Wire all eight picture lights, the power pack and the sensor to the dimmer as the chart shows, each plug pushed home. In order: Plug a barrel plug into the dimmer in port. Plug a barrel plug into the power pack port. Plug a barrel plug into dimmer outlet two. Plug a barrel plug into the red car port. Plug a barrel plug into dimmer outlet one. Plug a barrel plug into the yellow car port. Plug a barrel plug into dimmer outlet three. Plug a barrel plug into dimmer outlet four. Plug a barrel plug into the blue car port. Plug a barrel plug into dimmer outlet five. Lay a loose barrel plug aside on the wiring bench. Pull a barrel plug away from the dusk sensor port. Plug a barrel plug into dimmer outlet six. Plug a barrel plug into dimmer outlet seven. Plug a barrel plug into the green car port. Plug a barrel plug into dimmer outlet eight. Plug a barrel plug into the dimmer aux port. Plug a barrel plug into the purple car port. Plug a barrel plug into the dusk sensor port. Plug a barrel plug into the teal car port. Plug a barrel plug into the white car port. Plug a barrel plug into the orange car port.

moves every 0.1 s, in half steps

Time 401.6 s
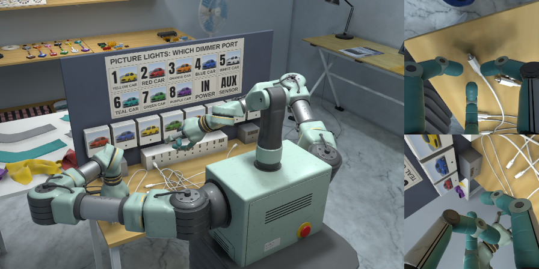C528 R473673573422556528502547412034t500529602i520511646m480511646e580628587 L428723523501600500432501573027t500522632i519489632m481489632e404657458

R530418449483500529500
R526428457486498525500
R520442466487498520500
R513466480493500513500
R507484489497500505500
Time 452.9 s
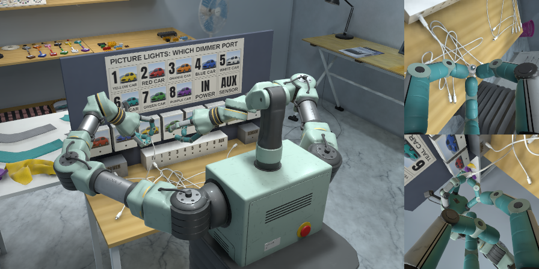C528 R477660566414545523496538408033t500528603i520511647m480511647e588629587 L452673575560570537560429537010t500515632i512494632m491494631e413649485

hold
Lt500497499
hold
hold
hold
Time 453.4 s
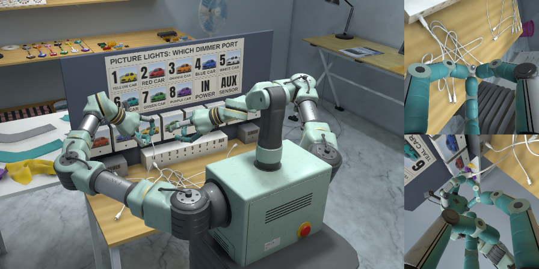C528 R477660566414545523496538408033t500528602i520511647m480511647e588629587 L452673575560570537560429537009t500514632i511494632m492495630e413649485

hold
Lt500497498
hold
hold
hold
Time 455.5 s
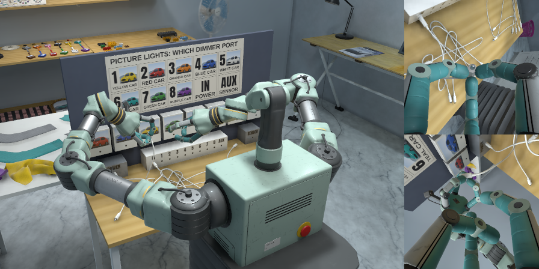C528 R477660566414545523496538408033t500528602i520511647m480511647e588629587 L452673575560570537560429537009t500514632i511494632m492495630e413649485

hold
hold
hold
hold
hold
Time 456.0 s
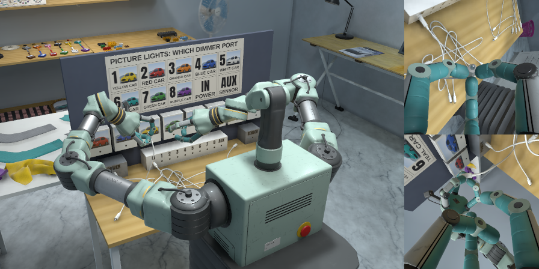C528 R477660566414545523496538408033t500528603i520511647m480511647e588629587 L452673575560570537560429537009t500514632i511494632m492495630e413649485

hold
hold
hold
hold
hold
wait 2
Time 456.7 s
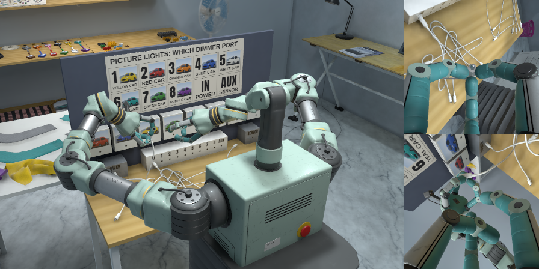C528 R477660566414545523496538408033t500528603i520511647m480511647e588629587 L452673575560570537560429537009t500514632i511494632m492495630e413649485

hold
hold
hold
hold
hold
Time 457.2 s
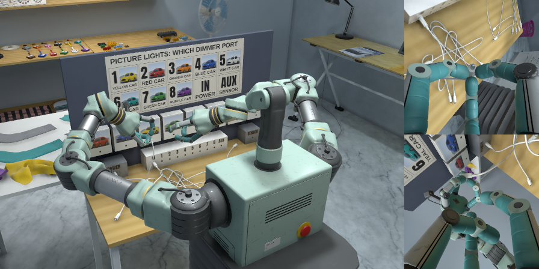C528 R477660566414545523496538408033t500528603i520511647m480511647e588629587 L452673575560570537560429537009t500514632i511494632m492495630e413649485

hold
hold
hold
hold
hold
Lt500498499i495504496
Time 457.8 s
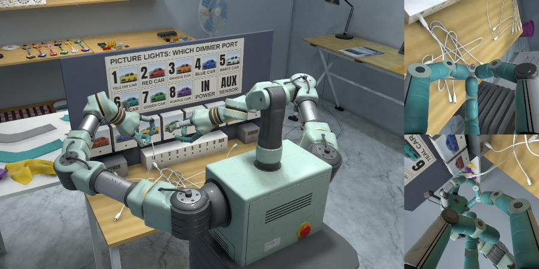C528 R477660566414545523496538408033t500528603i520511647m480511647e588629587 L452673575560570537560429537009t500514632i511494632m492495630e413649485

hold
hold
hold
hold
hold
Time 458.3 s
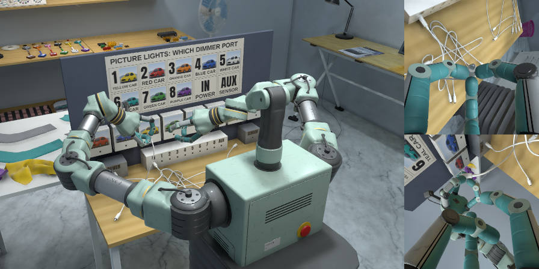C528 R477660566414545523496538408033t500528602i520511647m480511647e588629587 L452673575560570537560429537008t500514632i511494632m492495630e413649485

hold
hold
hold
hold
hold
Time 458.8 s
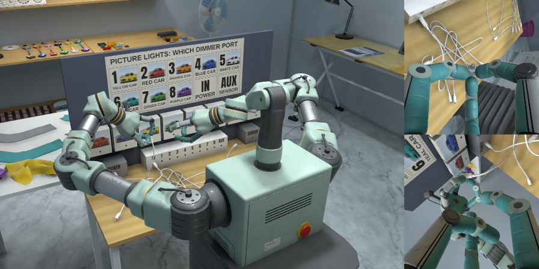C528 R477660566414545523496538408033t500528603i520511647m480511647e588629587 L452673575560570537560429537008t500514632i510494632m492495630e413649485

hold
hold
hold
Li497504498
hold
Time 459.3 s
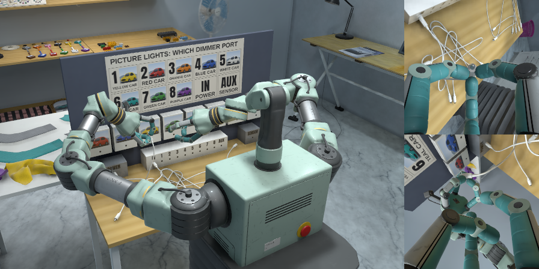C528 R477660566414545523496538408033t500528603i520511647m480511647e588629587 L452673575560570537560429537008t500514632i510494632m492495630e413649485

hold
hold
hold
hold
hold
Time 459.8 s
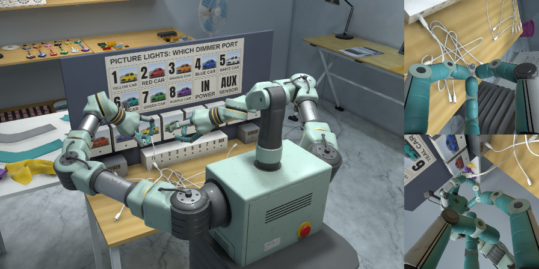C528 R477660566414545523496538408033t500528602i520511647m480511647e588629587 L452673575560570537560429537008t500514632i510494632m492495630e413649485

hold
hold
hold
hold
hold
hold
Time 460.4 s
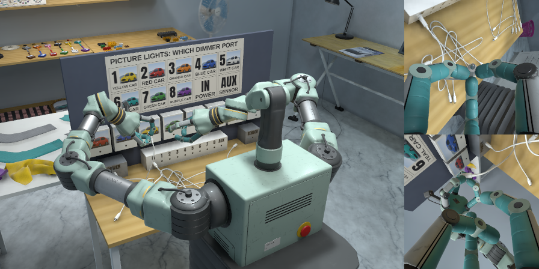C528 R477660566414545523496538408033t500528602i520511647m480511647e588629587 L452673575560570537560429537008t500514632i510494632m492495630e413649485

hold
hold
hold
hold
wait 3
Lt500497498i499504498
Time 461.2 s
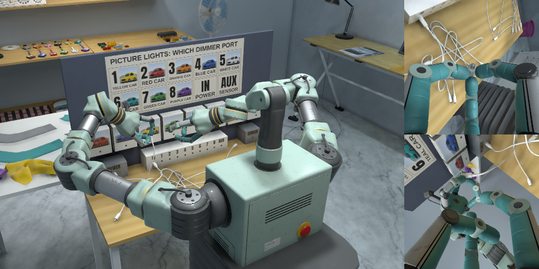C528 R477660566414545523496538408033t500528602i520511647m480511647e588629587 L452673575560570537560429537008t500514632i510494632m492495630e413649485

hold
hold
hold
hold
hold
